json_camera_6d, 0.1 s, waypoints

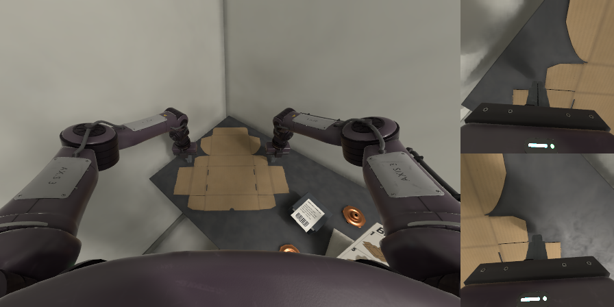R 229 32 824, 0 60 80, 100 -1 1, 0. L -218 34 821, 0 60 80, 100 -1 1, 0. Base. Head 0 53. Camera 711, 0 -60 -80
{"right": {"position": [0.229, 0.032, 0.824], "rotation": [-0.014, -0.797, 0.604, 1.000, -0.013, 0.007], "gripper": 0.000}, "left": {"position": [-0.218, 0.034, 0.821], "rotation": [-0.012, -0.801, 0.599, 1.000, -0.011, 0.006], "gripper": 0.000}, "base": [0.000, 0.000, 0.000], "head": [0.000, 0.921]}

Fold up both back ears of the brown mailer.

{"right": {"position": [0.225, 0.043, 0.838], "rotation": [-0.004, -0.798, 0.603, 1.000, -0.003, 0.003], "gripper": 0.000}, "left": {"position": [-0.216, 0.046, 0.835], "rotation": [-0.003, -0.801, 0.599, 1.000, -0.005, -0.001], "gripper": 0.005}, "base": [0.000, 0.000, 0.000], "head": [0.005, 0.921]}
